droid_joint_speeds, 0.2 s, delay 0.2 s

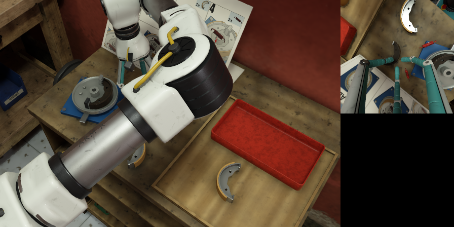R joints 122 30 -123 87 -74 81 139, 587 -160 63, -1 -19 -98, 1 98 -19, 26, tips 0 -19 200, 17 10 200, -17 9 200. Torso joints 255. Base. Camera 43 -523 858, 52 28 -81, 47 -88 0

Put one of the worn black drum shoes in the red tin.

[-0.01, -0.01, 0.00, -0.01, 0.00, 0.00, 0.00, 0.86, 0.000, 0.000, 0.000, 0.000, 0.000, 0.000, 0.000, 0.000, 0.000, 0.000, 0.000, 0.000, 0.00]
